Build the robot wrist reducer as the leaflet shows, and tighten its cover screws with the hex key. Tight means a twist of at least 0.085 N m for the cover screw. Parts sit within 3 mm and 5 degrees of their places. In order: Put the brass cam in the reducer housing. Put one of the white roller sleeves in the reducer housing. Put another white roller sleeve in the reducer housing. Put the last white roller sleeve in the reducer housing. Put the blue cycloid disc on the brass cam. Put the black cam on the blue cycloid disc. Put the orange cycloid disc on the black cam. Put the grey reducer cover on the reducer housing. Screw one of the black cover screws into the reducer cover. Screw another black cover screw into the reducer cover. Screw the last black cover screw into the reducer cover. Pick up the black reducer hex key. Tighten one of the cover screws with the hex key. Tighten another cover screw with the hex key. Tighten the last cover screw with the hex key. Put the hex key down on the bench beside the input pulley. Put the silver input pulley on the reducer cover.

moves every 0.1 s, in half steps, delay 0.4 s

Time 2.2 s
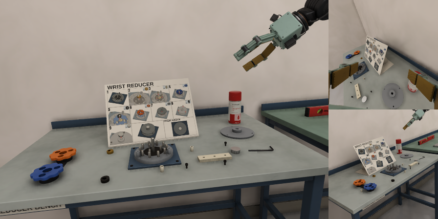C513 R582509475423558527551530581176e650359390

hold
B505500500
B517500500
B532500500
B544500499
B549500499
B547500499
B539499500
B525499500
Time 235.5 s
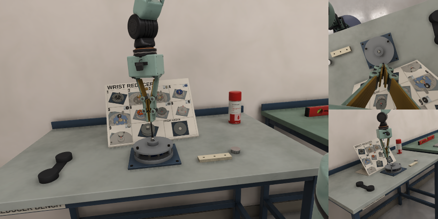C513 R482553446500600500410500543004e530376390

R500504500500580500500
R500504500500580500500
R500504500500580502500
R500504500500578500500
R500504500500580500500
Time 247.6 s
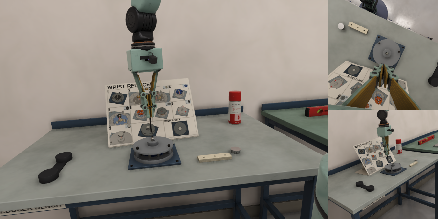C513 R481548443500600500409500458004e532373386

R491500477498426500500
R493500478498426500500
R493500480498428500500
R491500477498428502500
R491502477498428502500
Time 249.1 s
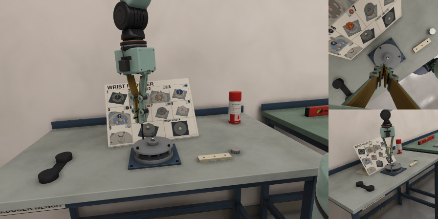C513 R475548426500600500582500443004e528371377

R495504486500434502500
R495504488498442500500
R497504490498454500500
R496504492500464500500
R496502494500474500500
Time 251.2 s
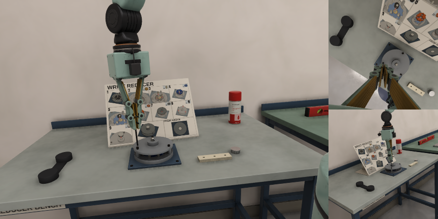C513 R470551420501600500586500551004e524372374

R502504498500564500500
R500504500500578500500
R500504498500578500500
R500504500500578500500
R500504500500580500500
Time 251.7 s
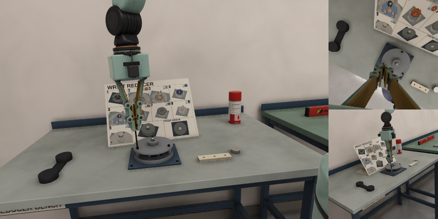C513 R470552420500600500594500535004e523373375

R500504500500580502500
R500504500498580502500
R500504498500580502500
R500504498500580500500
R500504498500578500500
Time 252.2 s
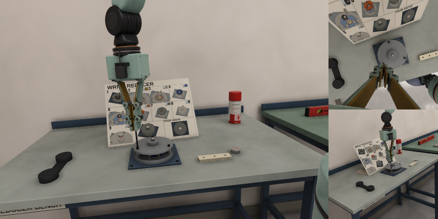C513 R470552420500600501592500461004e523372375

R500504500498578500500
R500502500500580500500
R500500500500580500500
R502500500500578500500
R502500500500576500500
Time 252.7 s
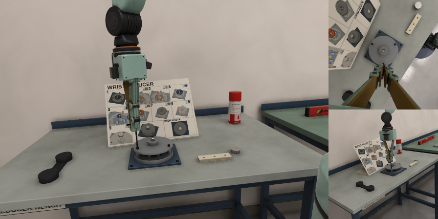C513 R470553420500600500540500409004e523372375

R500500500500578500500
R500500500500578500500
R500500500500578500500
R500500500500580500500
R500500500500580500500
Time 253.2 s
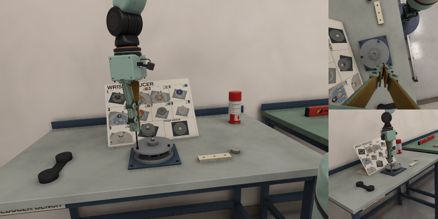C513 R470553420499600500467500406004e523373375

R500500500498578500500
R500500500498578500500
R500500500500578500500
R500500498500578500500
R500500498500578500500
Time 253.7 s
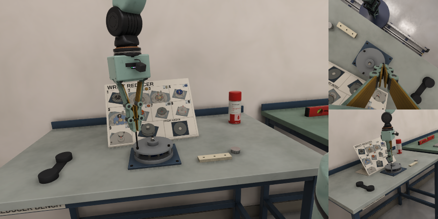C513 R470553420500600501411500454004e523373375

R500500500498580500500
R500500500498580500500
R500500500498578500500
R500500500500578500500
R500500500500580500500
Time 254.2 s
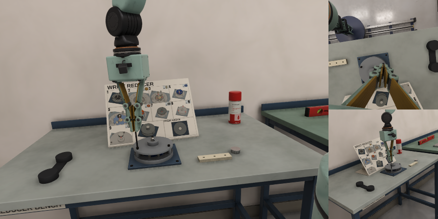C513 R470553420500600501404500527004e523373375

R500500500500578502500
R500500500500578502500
R498500500500578500500
R498500500500578500500
R498500500500578500500
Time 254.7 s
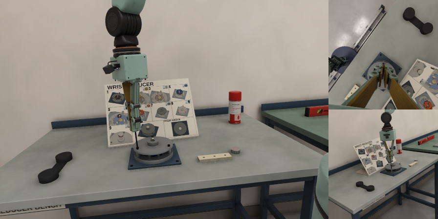C513 R470553420500600500449500586004e523373375

R500500500500580502500
R500500500500574502500
R500500500500546502500
hold
hold
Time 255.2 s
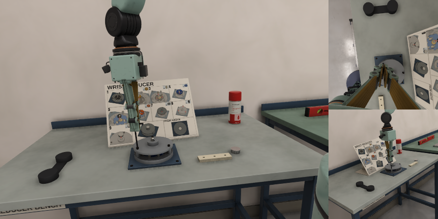C513 R470553420501600500522500598004e522373375

hold
R498494500500496500500
R498490500500488500500
R500490500500462502500
R500496500500436502500
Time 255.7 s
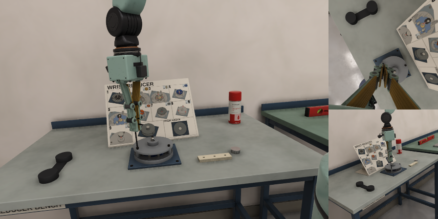C513 R470553420500600500548500588004e523373376

R500500500500424500500
R500502500500424500500
R500502500500424500500
R500500500500422500500
R500500500500422500500
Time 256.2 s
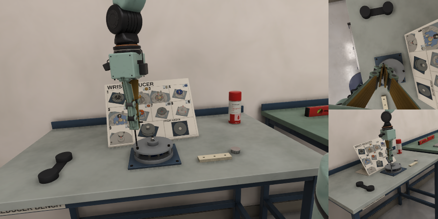C513 R470551420499600500515500599004e524372375

R502500500500422500500
R500500500500422500500
R500500500500422500500
R500500500500422500500
R500500500500422500500
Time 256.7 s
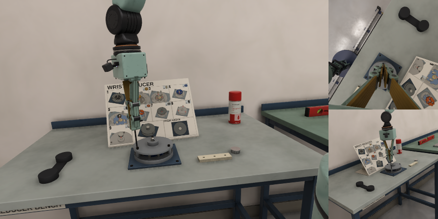C513 R470552420500600500444500583004e524372375

R500498500500420500500
R500500500500422500500
R500500500500422500500
R500500500500420500500
R500500500500422500500
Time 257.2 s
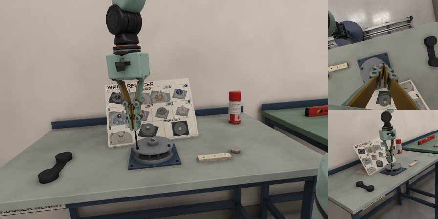C513 R470552420500600500402500522004e524372375

R500500500500422500500
R500500500500422500500
R500500500500422500500
R500500500500422500500
R500500500500422500500
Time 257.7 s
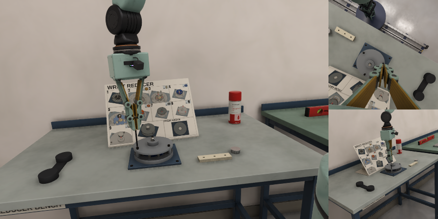C513 R470552420500600500414500449004e524372375

R500498500500420500500
R500500500500420500500
R500500500500422500500
R500500500500422500500
R500500500500422500500
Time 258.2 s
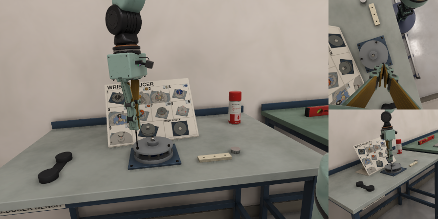C513 R470552420500600500472500404004e524372375

R500500500500426500500
R500504500500454500500
R500508500
R500508500
R500502500500500502500
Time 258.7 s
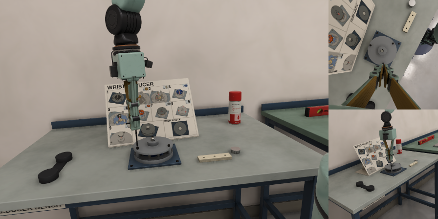C513 R470552420500600500545500411004e523372375

hold
hold
R500502500500534500500
R500502500500566500500
R500502500500578500500
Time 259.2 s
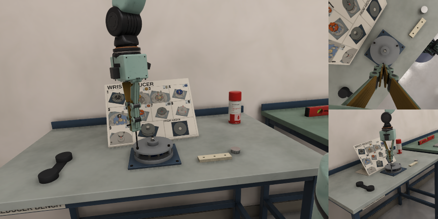C513 R470553420500600500557500418004e523373375

R500502500500580500500
R500502500500580500500
R500502500500580500500
R500502500500580500500
R500502500500578500500
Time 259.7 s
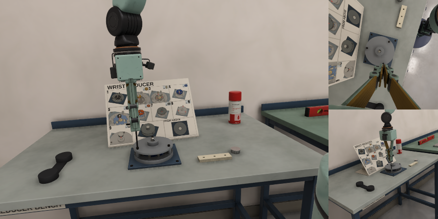C513 R470553420500600500512500401004e523373375

R500502500500578500500
R500502500500580500500
R500502498500580500500
R500502498500580500500
R500502500500578500500
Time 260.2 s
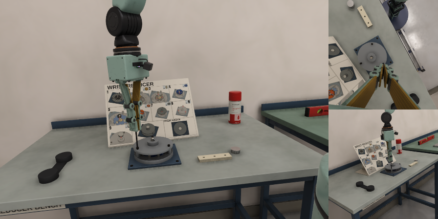C513 R470553420500600500441500420004e523373375

R500502500500578500500
R500502500498580500500
R500502500500580502500
R500502500500578502500
R500502500500578500500
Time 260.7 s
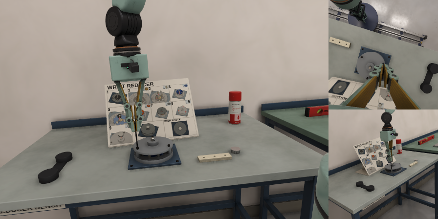C513 R470553420500600501402500483004e523373375

R498502500500580500500
R500502500500580500500
R500502500500580502500
R500502500500578502500
R500502500500580502500
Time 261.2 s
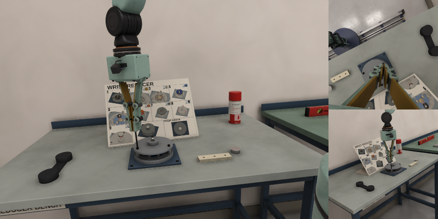C513 R470553420500600500417500555004e523373375

R498502500500580500500
R498502500500578500500
R500502500500578502500
R500502500500580502500
R500502500500574502500
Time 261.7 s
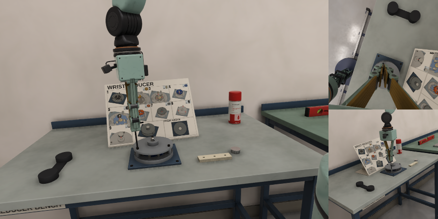C513 R470553420500600501479499598004e523373375

R498502500500546500500
R500502500500516500500
hold
hold
R500496500500496500500
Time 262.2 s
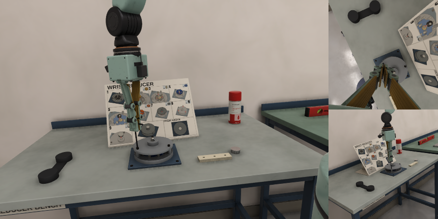C513 R470553420500600500547500588004e523373375

R498492500500488500500
R500492500500460500500
R500498500500434500500
R500500500500422500500
R500500500500422500500
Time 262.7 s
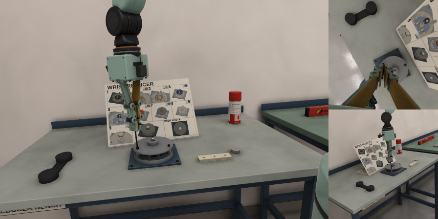C513 R470552420500600500548500588004e523373375

R500500500500422500500
R500500500500422500500
R500500500500422500500
R500500500500422500500
R500500500500422498500
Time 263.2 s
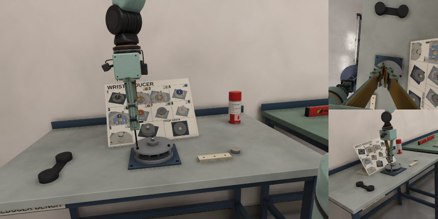C513 R470552420500600500486500599004e524372375

R500500500500422498500
R500500500500420500500
R500500500500422500500
R500500500500422500500
R500500500500420500500
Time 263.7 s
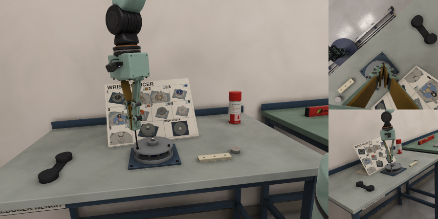C513 R470552420500600500422500563004e524372375

R500500500500422500500
R500500500500422500500
R500500500500422500500
R502500500500422500500
R502500500500420500500
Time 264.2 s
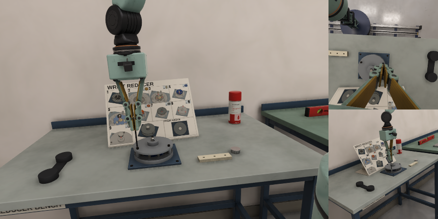C513 R470552420500600500400500492004e524372375

R500500500500420500500
R500500500500422498500
R500500500500422498500
R500500500500422500500
R500500500500422500500
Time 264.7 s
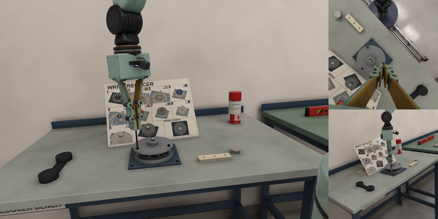C513 R470552420499600500433500426004e524372375

R500500500500422500500
R500500500500422500500
R500500500500422500500
R500500500500426500500
R500504500500454500500
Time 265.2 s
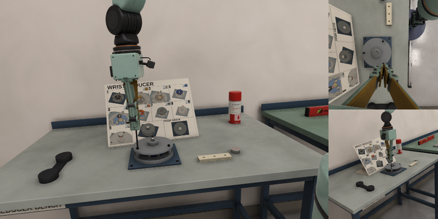C513 R470552420500600500501500400004e524372375

R500508500500484500500
hold
R500502500
hold
hold
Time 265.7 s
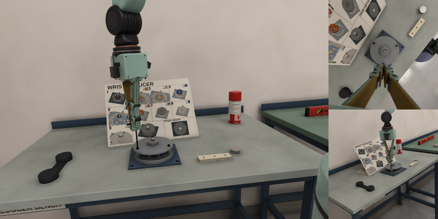C513 R470552420500600500556500417004e523372375

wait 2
R500502500500534500500
R500502500500566500500
R500502500500578500500
R500502500500580500500
R500502500500580500500
R500502500500580500500
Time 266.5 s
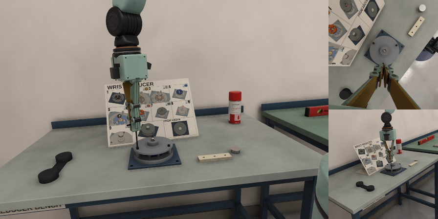C513 R470553420500600500548500412004e523373375

R500502500500580500500
R500502500500580500500
R500502500500580500500
R500502500500580500500
R500502500500580500500
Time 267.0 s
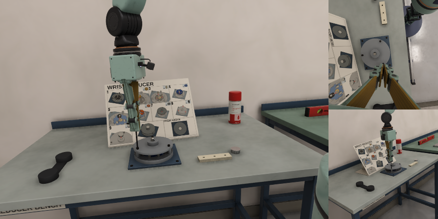C513 R470553420500600500475500403004e523373375

R500502500500580500500
R500502500500580500500
R500502500500580500500
R500502500500580500500
R500502500500580500500
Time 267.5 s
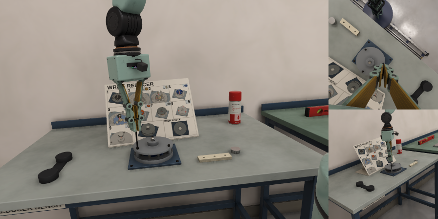C513 R470553420500600500415500447004e523373375

R500502500500580500500
R500502500500580500500
R500502500500580500500
R500502500500580500500
R500502500500580500500
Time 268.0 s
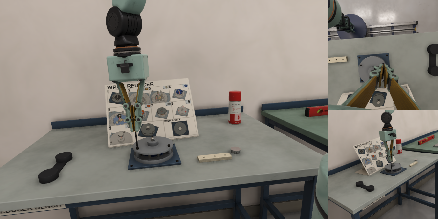C513 R470553420500600500402500520004e523373375

R500502500500580500500
R500502500500580500500
R500504500500580500500
R500502500500580500500
R500502500500580500500
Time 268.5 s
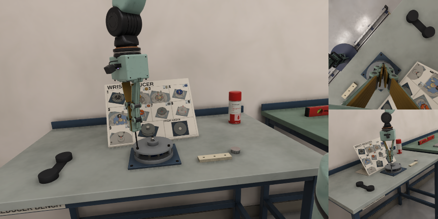C513 R470553420500600500443500582004e523373375

R500502500500580500500
R500504500500574500500
R500504500500546500500
hold
hold
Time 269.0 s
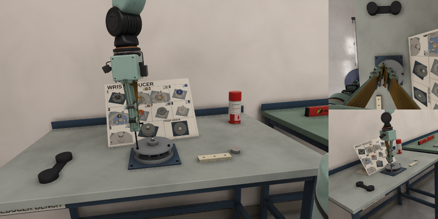C513 R470553420500600500515500599004e523373376

hold
R500498500500496500500
R500492500500488500500
R500492500500462500500
R498496500500434500500
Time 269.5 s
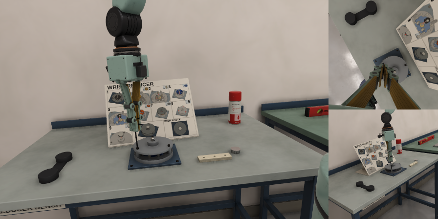C513 R470553420500600500549500587004e523373376

R498500500500422500500
R500500500500422500500
R500500500500422500500
R500500500500422500500
R500500500500422500500
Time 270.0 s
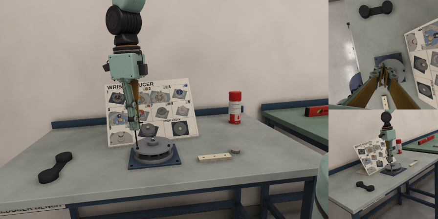C513 R470552420500600500515500599004e523372375

R500500500500422500500
R500500500500422500500
R500500500500422500500
R500500500500420500500
R500500500500420500500
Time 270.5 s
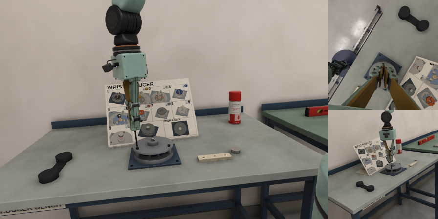C513 R470552420500600500444500583004e523372375

R502500498500422500500
R502500500500422500500
R500500500500422500500
R500500500500422498500
R500500500500422498500
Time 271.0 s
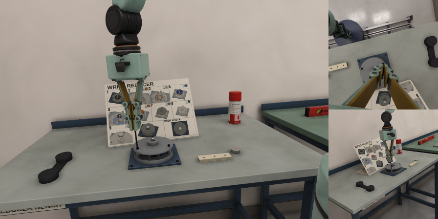C513 R470552420500600500402500521004e523372375

R500500500500422500500
R500500500500422500500
R500500500500420500500
R500500500500420500500
R500500500500422500500
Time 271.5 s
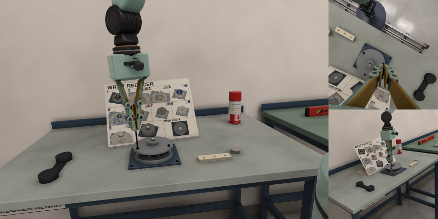C513 R470552420500600500414500449004e523372375

R500500500500422500500
R500500500500422500500
R500500500500422500500
R500498500500422500500
R500500500500420500500
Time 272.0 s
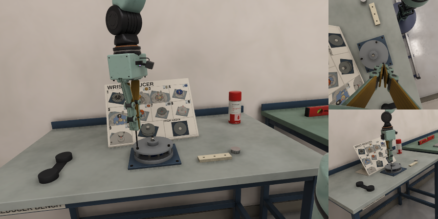C513 R470552420500600500472500404004e523372375

R500500500500426500500
R500506500500456500500
R500508500500486500500
R500506500500498500500
hold
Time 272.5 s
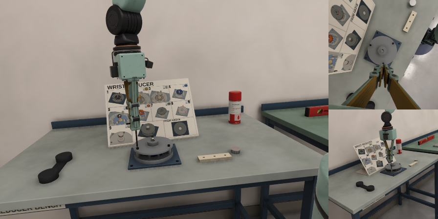C513 R470552420500600500546500411004e524372375

hold
R500502500500532500500
R500502500500566500500
R500502500500580500500
R500504500500580500500
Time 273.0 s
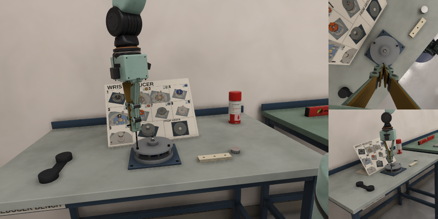C513 R470553420500600500557500418004e523373375

R500504500500580500500
R500502500500580500500
R500502500500580500500
R500504500500580500500
R500504500500580500500
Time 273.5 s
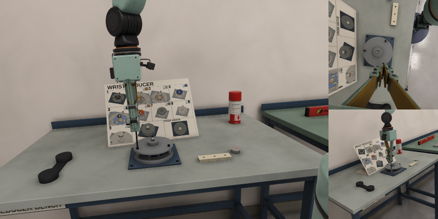C513 R470553420500600500498500400004e523373375

R500502500500580500500
R500504500500578500500
R500504500500578500500
R500504500500580500500
R500502500500580502500
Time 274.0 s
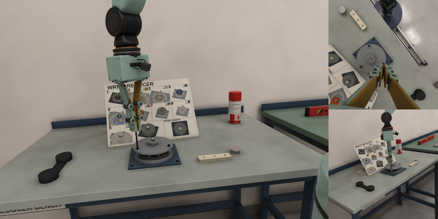C513 R470553420500600500429500430004e523373375

R500504500500580502500
R500504500500578500500
R500504500498580500500
R500502500500580500500
R500504500500578500500
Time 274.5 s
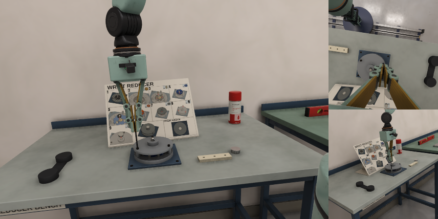C513 R470553420500600500400500498004e523373375

R500504500500580500500
R500504500500580500500
R500502500500580502500
R500504500500578500500
R500504500500578500500
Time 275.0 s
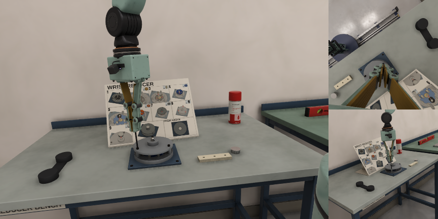C513 R470553420500600501426500567004e523373375

R500504500500578500500
R500502500500580502500
R500504500500580502500
R500504500500574500500
R498504500500544500500
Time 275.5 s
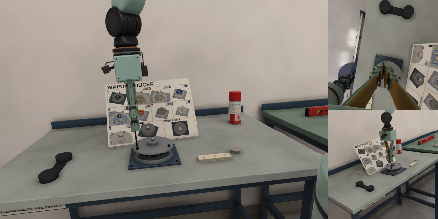C513 R470553420501600500493500600004e523373375

R498502500500514500500
hold
hold
R500498500500496502500
R500492500500488502500
